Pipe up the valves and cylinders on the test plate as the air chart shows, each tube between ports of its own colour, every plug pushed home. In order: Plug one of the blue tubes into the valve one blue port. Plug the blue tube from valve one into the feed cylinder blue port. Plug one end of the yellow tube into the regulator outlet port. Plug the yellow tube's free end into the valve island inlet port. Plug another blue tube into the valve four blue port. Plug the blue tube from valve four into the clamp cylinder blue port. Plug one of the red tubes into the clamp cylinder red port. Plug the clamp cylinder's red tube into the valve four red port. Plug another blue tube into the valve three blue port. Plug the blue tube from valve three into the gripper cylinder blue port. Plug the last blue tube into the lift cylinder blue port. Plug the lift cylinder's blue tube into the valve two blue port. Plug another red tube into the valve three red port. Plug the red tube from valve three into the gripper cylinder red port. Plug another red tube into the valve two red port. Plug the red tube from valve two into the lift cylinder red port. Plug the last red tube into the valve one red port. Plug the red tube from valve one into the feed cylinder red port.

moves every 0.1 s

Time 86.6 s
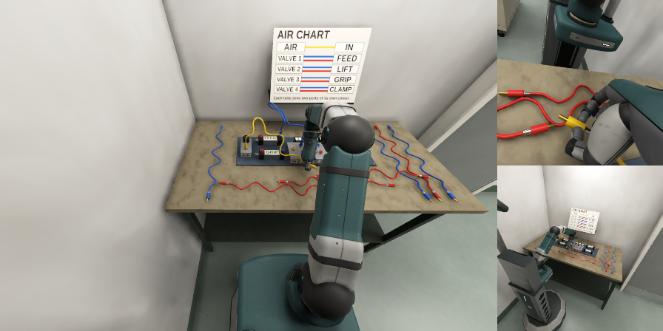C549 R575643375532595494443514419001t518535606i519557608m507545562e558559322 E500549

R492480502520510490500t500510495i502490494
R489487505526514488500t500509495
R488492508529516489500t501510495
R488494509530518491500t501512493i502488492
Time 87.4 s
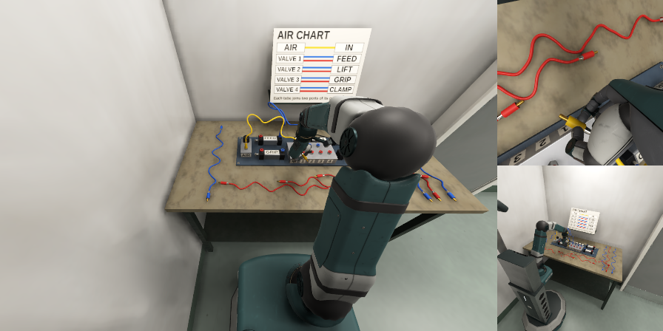C548 R566634385558572538426566490001t518535606i519557607m507545562e550538294 E500549

R486492518531518505500
R486491518531518508500
R486490519530517510500
R487490519530515512500
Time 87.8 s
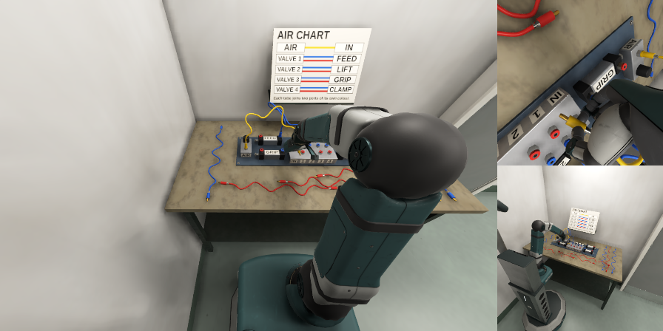C548 R562631392562561550422555531000t518536606i519557607m507545562e548535285 E500549

R489491520530514513500
R492492521531513515500
R496496523530511515500
R501500524527509514500
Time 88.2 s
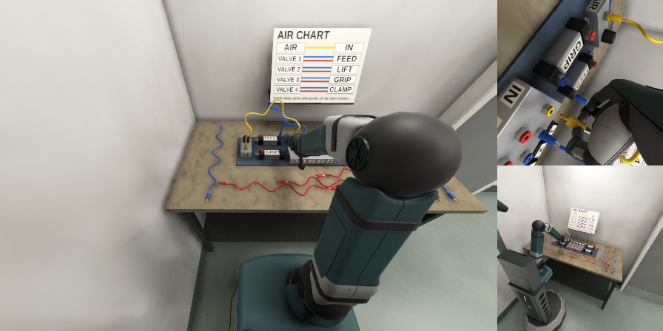C548 R560627402561549563424514563000t518536606i519557607m507545562e548535286 E500549

R506507521519506510500
R508510516510504505500
R506508509t502518489
Rt502516491i503483489
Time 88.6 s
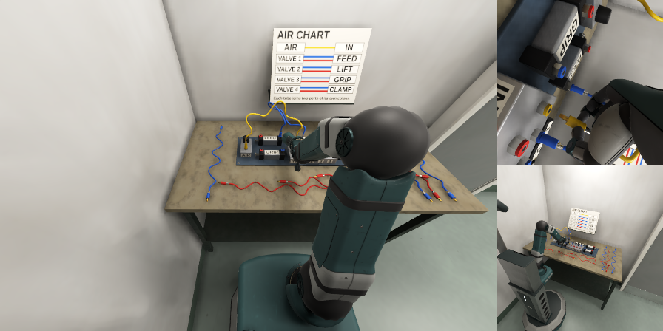C549 R562630407561545565427500568000t518536606i519557607m507545562e549538294 E500549

R500500500501500500500t501512494i502487492m500501499
R500500500t501508496i502490494
hold
Rm500500501
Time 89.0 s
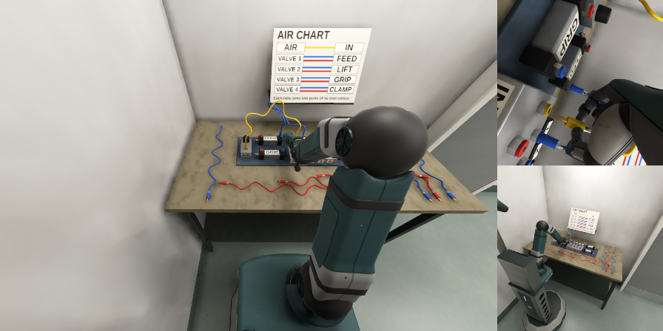C548 R562630407561544566427499568002t518535606i521557607m506546561e549538295 E500549

hold
hold
hold
hold
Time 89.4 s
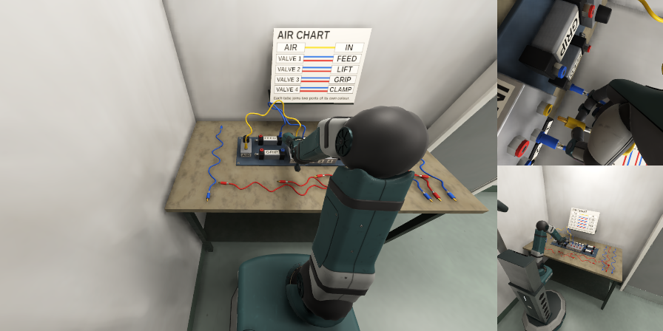C548 R562630407561544566427500568001t517535606i521557607m506546562e549538295 E500549

hold
hold
R498505499
R497509498500499500500
R497511498
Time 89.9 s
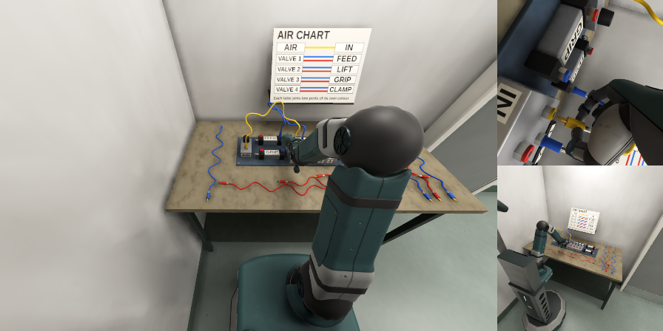C548 R561632407561544566427500568001t517535606i521557607m506546562e549539296 E500549

R499509499
R500507499
R501505499
Rt503511494i499489492m500499500
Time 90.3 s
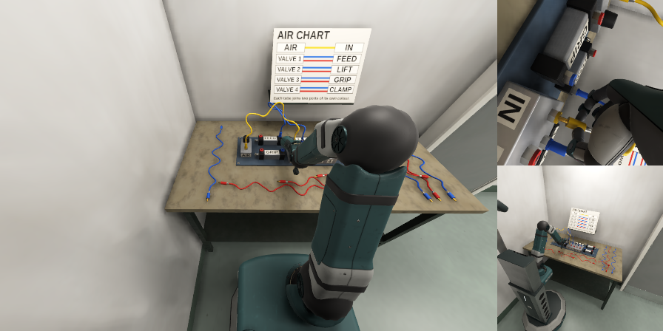C548 R561634407561544566427499568001t516535606i521557607m506546562e549540298 E500549

R501504499t504513493i500487491
Rt505516492i501485490
Rt505518490i503484489
Rt506520488i504482487
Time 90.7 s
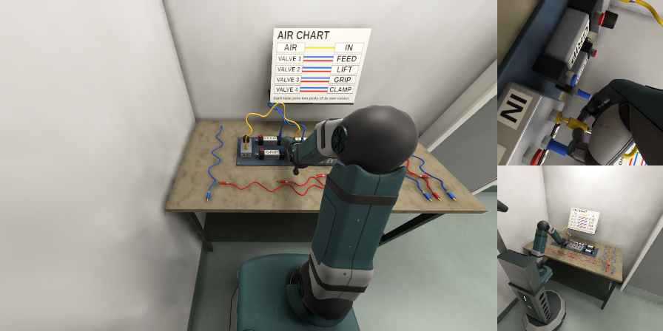C548 R561634407561544566427499568001t516535606i519557607m506545562e549540298 E500549

Rt506521488i504481487
R500503500
hold
R500504500
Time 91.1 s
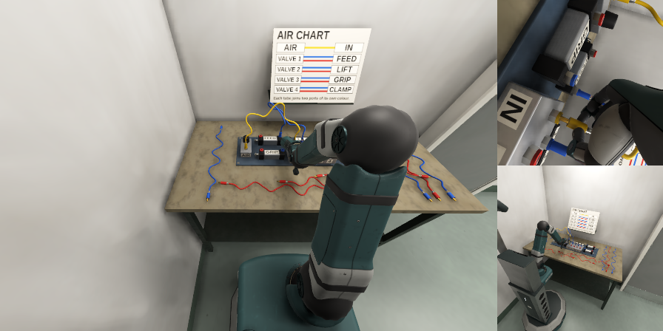C548 R561634407561544566426500568001t516535606i519557607m506545562e549540298 E500549

R501507500
R501510500
R501514499
R501516498t505521487
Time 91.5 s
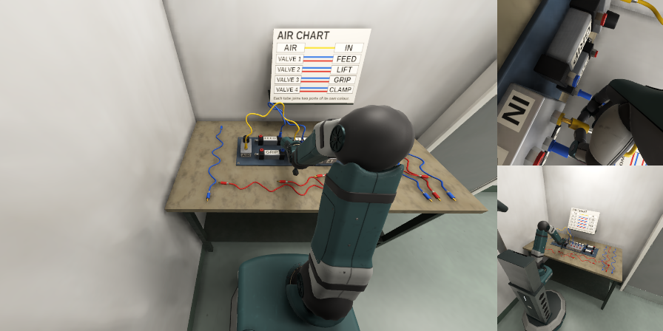C548 R561635407561543566427499568000t513536605i519557607m506545562e549540299 E500549

R501517497
R502517497
hold
R501506498500500500500t509518490
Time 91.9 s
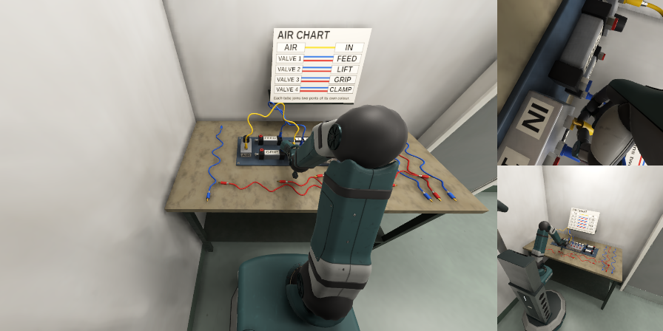C548 R561640406561544566427500568000t511538603i519557607m506545562e549541301 E500549

hold
hold
R502497502
R502492502
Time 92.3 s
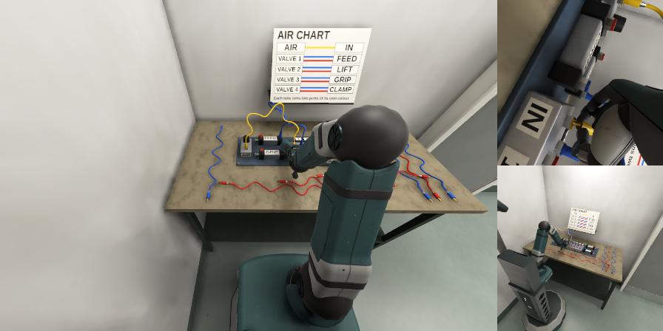C548 R561639406561544566427500568000t512537603i519557607m506545562e549541301 E500549

R502488502
R500488500t508517491i504482488
R500489500t507513494i503485491m500501499
R500490500t506509496i502489493m500501498
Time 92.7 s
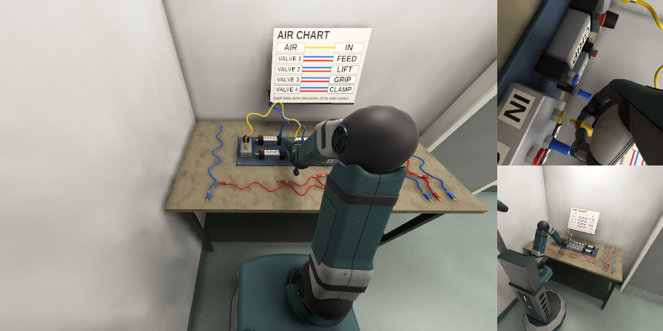C548 R561634406561544566427499568000t514536604i519557608m506545562e549540298 E500549

R500494500t505507497i502491494m500501499
Rt503508497i502491495
Rt502508496m500499501
hold
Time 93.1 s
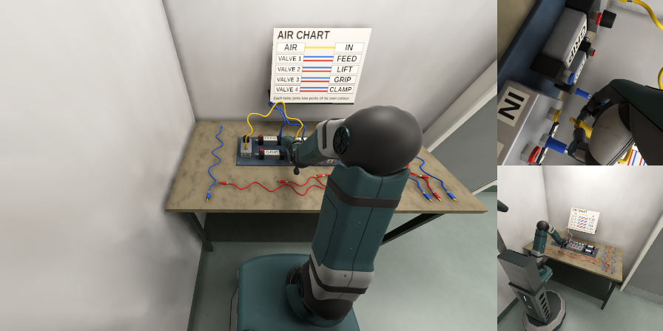C548 R561633406561544566427499568001t515535605i519558608m506545562e549539296 E500549

hold
hold
hold
hold
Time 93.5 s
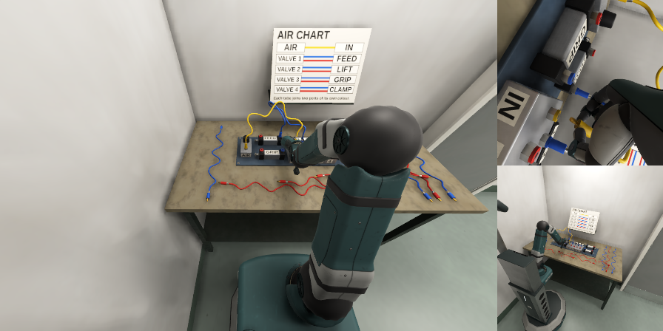C548 R561633406561544566427499568001t515536605i519558608m507545562e549539296 E500549

hold
hold
R502503503
R504507506500501500500
R504509506
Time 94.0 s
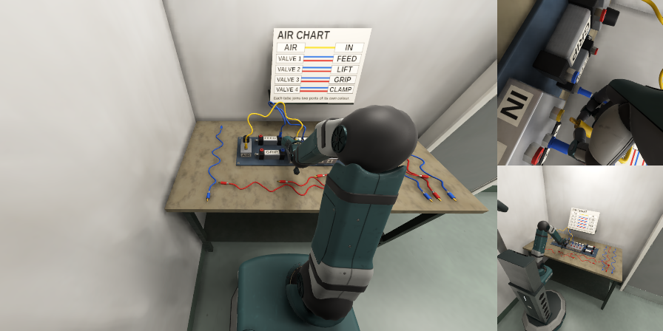C548 R562634407561544566427499568001t515536605i519558608m507545562e549540298 E500549

R503509504
R501508502t501508496m500500501
R500508501
R500505500
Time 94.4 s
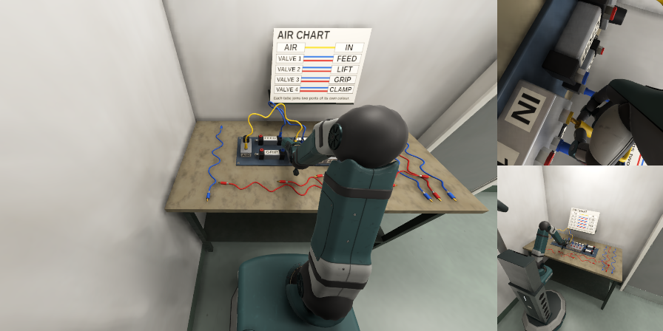C548 R563638408561544565427499569000t514536605i519558608m506545563e550542301 E500549

R500502499
R499501498
R498500496
R497501494
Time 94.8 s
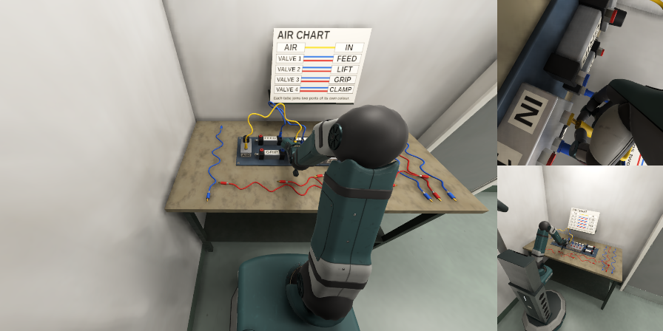C548 R562638407561544566427499569000t514536605i519558608m506545563e549542301 E500549

R497500494500499500500t502510495i502488492
Rt502512494i502486491
Rt503514492i503484489
Rt503516491i503482487
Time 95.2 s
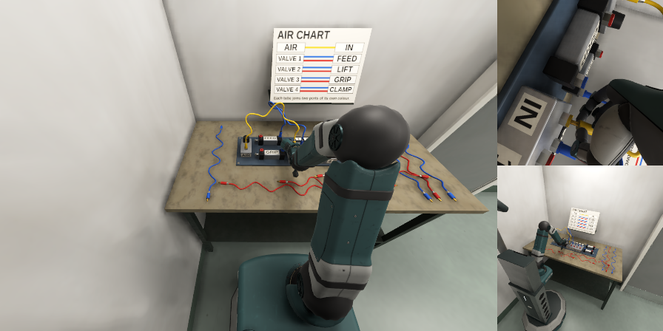C549 R562638407561544566427499568000t513537604i520558608m506545563e549541300 E500549

Rt504517490i503480486
Rt505518489i504480485
hold
Rt505517490
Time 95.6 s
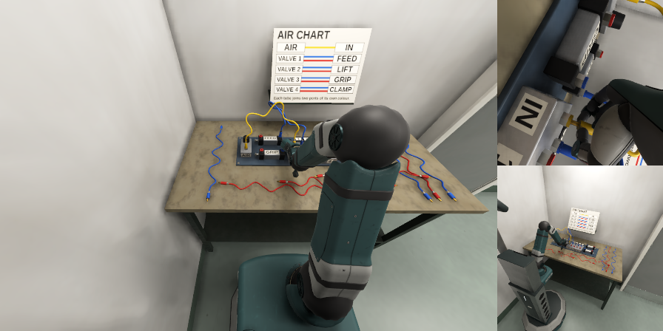C549 R562638407561544566427499568000t512538604i519558608m506545563e549541300 E500549

hold
R500501498
hold
hold
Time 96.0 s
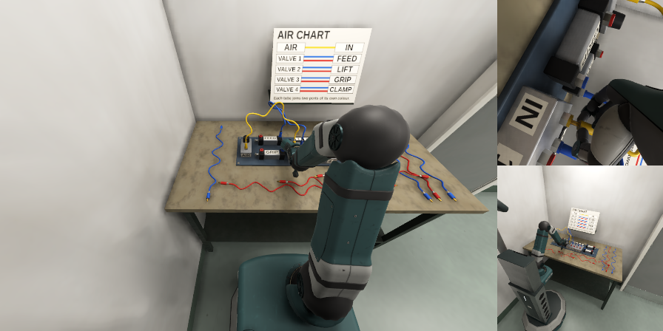C549 R562638407561544566427499568000t512538604i519558608m506545563e549541300 E500549

hold
hold
R500501497504500500500
R500501497509500501500
R500501497512501502500
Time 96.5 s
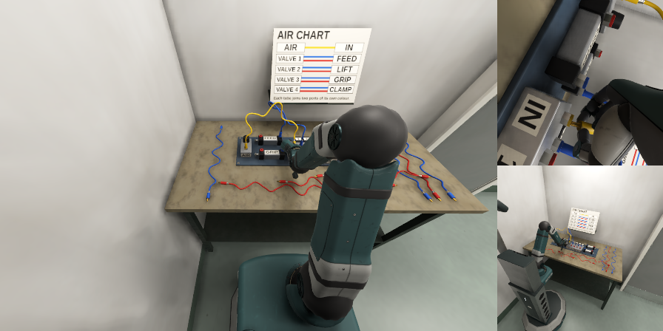C548 R562638406561541568427495568000t510538604i519557607m506545563e549542302 E500549

R500500499512501502500
R499501499508500501500
R499503500
R500504500t507515492i503483488
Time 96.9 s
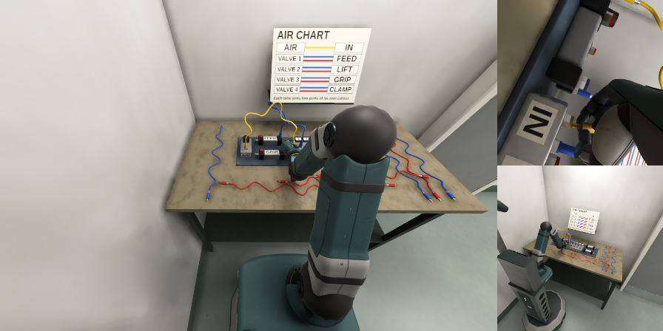C548 R561638406561534572428486568000t508538603i519556606m506545563e549544306 E500549

R500504500t509517490i504482487
Rt509517491i503483488
R500501501
hold
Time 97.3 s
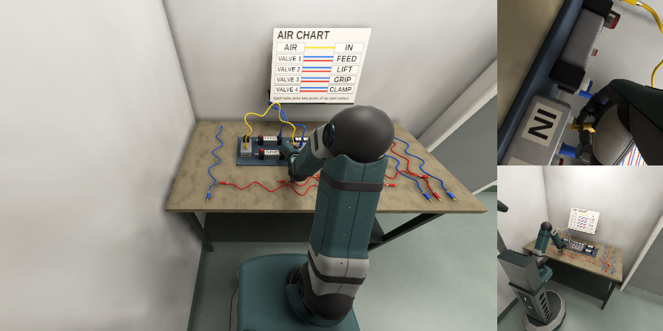C548 R561639406561534572428486568000t508538603i520555606m506545563e549544306 E500549

hold
hold
R501496501
R501492501t511517490
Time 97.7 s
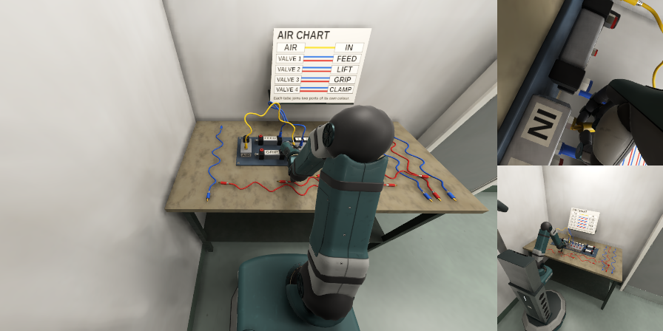C548 R561639406561534572428486568000t507538603i520555606m506545563e549544306 E500549

R501489500t511516491i503485489
R501488500t510512494i502488492m500501499
R501489500t509509496i501491495m500501498
R501490500t508506497i501493496
